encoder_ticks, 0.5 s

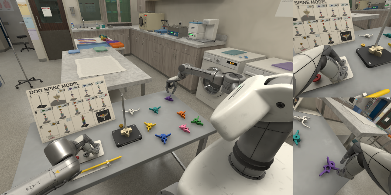R joints 72 66 -67 64 109 -56 -19, 778 -448 820, -5 9 -99, 88 48 0, 10, tips 15 32 134, 16 69 135, 7 47 80, -11 44 72. L joints 60 87 -79 132 44 -29 91, 563 231 797, -4 -50 -87, -100 8 0, 10, tips 16 -32 134, 16 -68 135, 7 -47 75, -11 -45 67. Torso joints 530. Base. Camera 7 287 1394, 72 -47 -51, -55 -84 0
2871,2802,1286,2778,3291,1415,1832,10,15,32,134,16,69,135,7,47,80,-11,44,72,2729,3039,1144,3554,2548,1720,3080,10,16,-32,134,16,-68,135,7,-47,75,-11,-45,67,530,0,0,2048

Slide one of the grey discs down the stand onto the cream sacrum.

2870,2801,1286,2778,3291,1415,1831,10,15,32,134,16,70,135,6,47,81,-10,44,71,2748,3047,1142,3560,2577,1716,3067,0,15,-35,133,17,-65,134,7,-47,76,-11,-44,67,530,0,0,2048
